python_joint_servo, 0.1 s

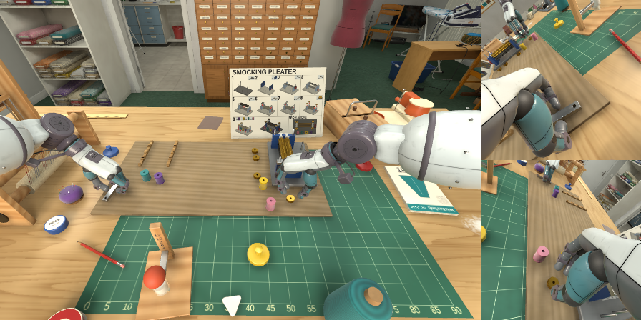R joints 114 59 -110 113 88 -36 -7, 641 -166 61, 0 0 -100, 50 87 0, 30, tips 22 32 153, 33 83 155, 9 83 155. L joints 105 62 -104 76 131 -71 -97, 685 436 8, 0 1 -100, 14 99 1, 14, tips 25 -34 133, 26 -82 135, 9 -54 93. Torso joints 491. Base. Head 0 41. Camera 193 0 584, 75 0 -66, 0 -100 0
right.servo_j([1.986, 1.026, -1.921, 1.979, 1.543, -0.626, -0.130])
right.gripper.move(0.030)
right.move_thumb(0.022, 0.032, 0.153)
right.move_index(0.033, 0.083, 0.155)
right.move_middle(0.009, 0.083, 0.155)
left.servo_j([1.833, 1.074, -1.814, 1.325, 2.284, -1.232, -1.700])
left.gripper.move(0.014)
left.move_thumb(0.025, -0.034, 0.133)
left.move_index(0.026, -0.082, 0.135)
left.move_middle(0.009, -0.054, 0.093)
torso.move(0.491)
base.move(0.000, 0.000, 0.000)
head.move(0.000, 0.722)

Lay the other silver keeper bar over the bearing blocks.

right.move_middle(0.010, 0.083, 0.155)
left.servo_j([1.832, 1.074, -1.815, 1.325, 2.283, -1.230, -1.700])
left.gripper.move(0.009)
left.move_thumb(0.024, -0.038, 0.133)
left.move_index(0.026, -0.078, 0.136)
left.move_middle(0.009, -0.055, 0.092)
head.move(0.000, 0.724)
